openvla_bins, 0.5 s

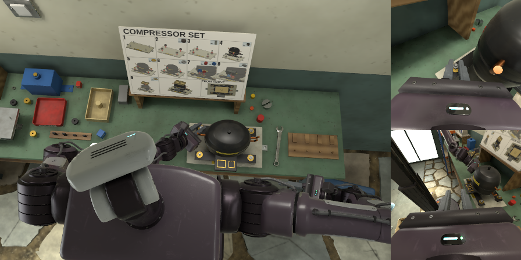R 273 187 1086, -89 -9 46, 26 -92 31, 24. L 22 -12 1358, 61 -39 69, 70 68 -23, 12. Base. Camera 1339, 0 -32 -95

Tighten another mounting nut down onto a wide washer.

128 128 128 128 128 128 56 128 127 128 128 144 174 0 128 128 128
